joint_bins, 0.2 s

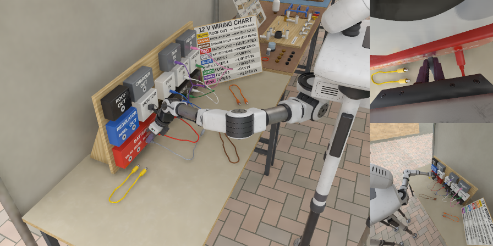R joints -64 101 106 91 104 54 147, 865 230 68, 48 16 -86, 1 -98 -18, 12. Torso joints 661. Base. Camera 145 1166 1051, 39 -69 -61, -88 -46 -4

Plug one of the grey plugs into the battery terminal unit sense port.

128 128 128 128 128 128 128 65 128 128 128 128
